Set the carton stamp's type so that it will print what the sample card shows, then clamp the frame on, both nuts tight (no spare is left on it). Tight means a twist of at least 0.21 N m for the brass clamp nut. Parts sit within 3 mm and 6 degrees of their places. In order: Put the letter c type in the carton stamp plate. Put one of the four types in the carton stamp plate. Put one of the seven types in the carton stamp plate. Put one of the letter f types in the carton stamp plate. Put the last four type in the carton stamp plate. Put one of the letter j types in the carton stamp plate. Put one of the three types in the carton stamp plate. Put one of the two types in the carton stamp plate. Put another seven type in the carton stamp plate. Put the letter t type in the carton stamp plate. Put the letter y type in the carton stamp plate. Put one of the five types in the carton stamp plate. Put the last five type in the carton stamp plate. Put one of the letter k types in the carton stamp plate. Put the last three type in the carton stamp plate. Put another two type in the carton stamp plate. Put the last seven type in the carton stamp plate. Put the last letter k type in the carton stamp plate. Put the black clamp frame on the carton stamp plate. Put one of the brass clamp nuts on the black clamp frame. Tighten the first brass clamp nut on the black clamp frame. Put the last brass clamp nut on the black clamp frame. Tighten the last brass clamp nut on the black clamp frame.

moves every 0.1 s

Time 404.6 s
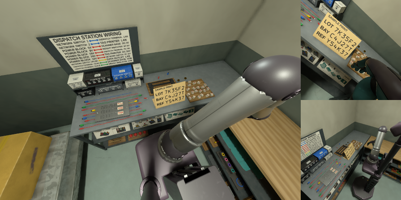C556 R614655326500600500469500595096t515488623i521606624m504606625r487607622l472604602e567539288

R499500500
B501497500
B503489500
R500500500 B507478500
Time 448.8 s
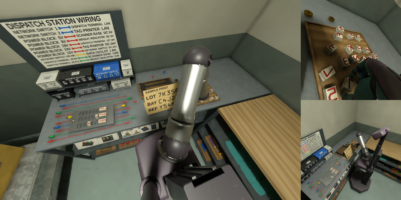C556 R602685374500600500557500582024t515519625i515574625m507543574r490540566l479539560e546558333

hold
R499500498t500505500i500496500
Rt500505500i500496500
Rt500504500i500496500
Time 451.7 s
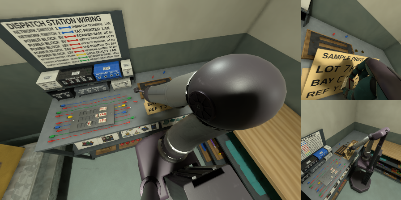C556 R510643349509600503535494594012t515529624i516566625m507545562r490543556l478542551e527527269

R405501486500489499500
R405501487500489499500
R404501488501489499500
R404499489501489498500
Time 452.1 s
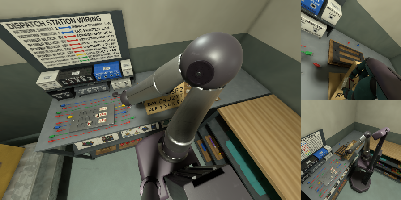C556 R481643345511599505524493597012t515529624i516566625m507545562r490543556l478542551e528528288

R405499492501489498500
R406499495501488498500
R407501497501488499500e450534557
R407502498501487499500
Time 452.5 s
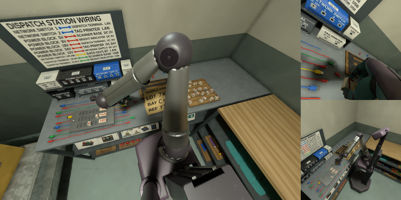C556 R456643345512599507513491599012t515529624i516566625m507545562r490543556l478542551e516537309

R406501500501487499500
R406500501502487499500
R406508502502487499500
R407520503502486499500
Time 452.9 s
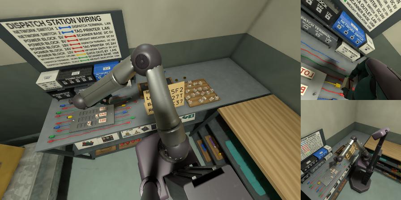C556 R423644346513599510498490599012t515529624i516566625m507545562r490543556l478542551e498548319

R409538507502486499500
R413555509502486499500
R426567510502488499500
R443571508502490500500
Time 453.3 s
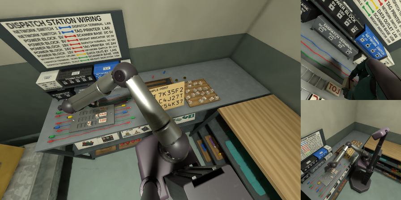C556 R400657348514598513485490598012t515529624i516566625m507545562r490543556l478542551e478567323

R464563505502493500500
R482550502
R493532501
hold
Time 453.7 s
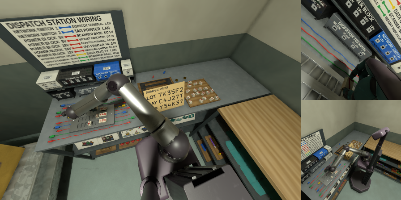C556 R390675350514598515479488597012t515529624i516566625m507545562r490543556l478542551e468581323

hold
R501502500
hold
R502500499500500501500
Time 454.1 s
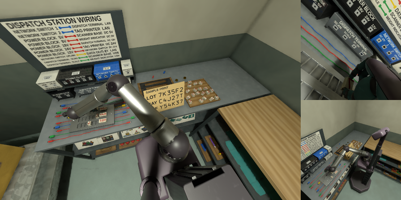C556 R390677350513598515479488597012t515529624i516566625m507545562r490543556l478542551e467582323

hold
hold
Rt503516495
hold
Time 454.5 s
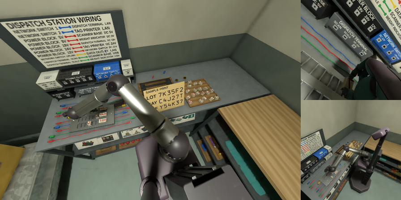C556 R390677350513598515479488597012t516529624i516566625m507545562r490543556l478542551e467582324

hold
R501498500
R502498500
hold
R503498500
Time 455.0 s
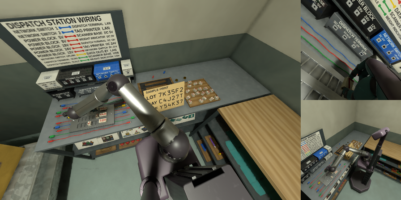C556 R391677350513598515479488597012t517529624i516566625m507545562r490543556l478542551e467581324

hold
hold
hold
R502504498501498498500
R502508497501496497500
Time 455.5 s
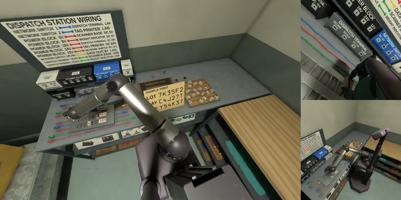C556 R391676350513598515479488597012t517529624i516566625m507545562r490543556l478542551e468581324

R502512497t500516495
R502511498
R502510499
R502507499
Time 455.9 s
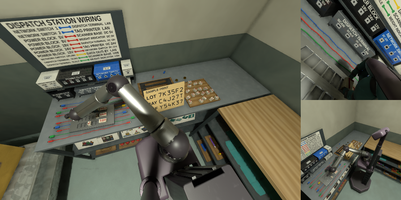C556 R391680350515598516476488596012t516529624i516566625m507545562r490543556l478542551e467583324

R501505496
R499502494
R499501495497500503500
R501502498493500506500
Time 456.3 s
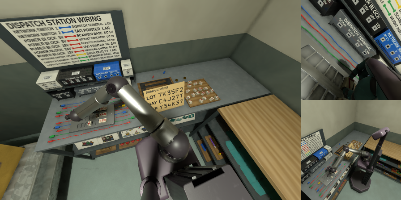C556 R391682349514598516476488596012t516530624i515567625m507545562r490543556l478542551e466584323

R503504501488500509500
R505506503486500511500
R504505503488500509500
R503504502
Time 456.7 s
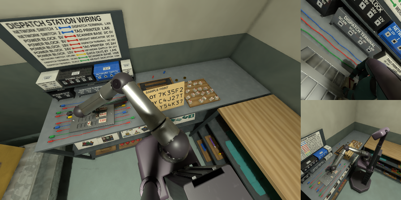C556 R391683349505600504477497597012t516530624i515567625m507545562r490543556l478542551e471583328

hold
hold
hold
hold
R501500499t501507498i501491498
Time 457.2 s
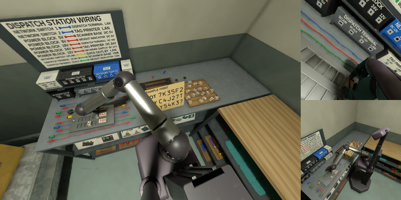C556 R391683349503600501477499597012t516530624i515567625m507545562r490543556l478542551e473583330

R502499499t500501500i500500501
Rt500498500i500502500
R502497499t500497500i500503500
R501486499t500497500
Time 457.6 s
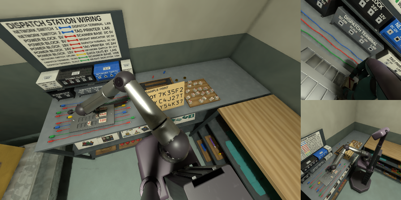C556 R391683349503600501477499597015t516528624i515570625m507545562r490543556l478542551e473583330

R501472500
R503453501
R508440502500502500500t500497500m500499503r500499502l500499501
R521432504500507500500m500499506r500497503l501498505
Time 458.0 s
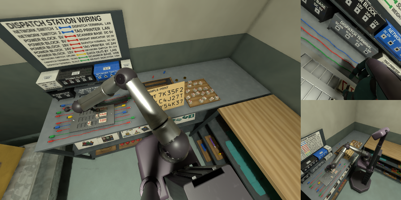C556 R392672349502600501477499597018t516525624i515571625m507545563r490542557l478542551e477576329

R537428508500514500500r500498506l500499503
R558427514500522500500t500498500m499500506r500499504l501498503
R575428519500528500500m499500505l501498503
R588431522500533500500m500499504r500500502
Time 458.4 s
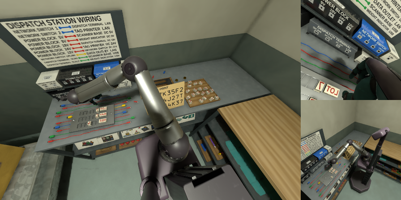C556 R405651353502600501495499600020t515523624i515571625m506544571r490540562l479539556e489561327

R595437523500535500500m500499503r500500502l500500502
R597453523499536500500m500500502r500500502l500500502
R596470524499537500500r500500502
R595485526499537500500r500500502
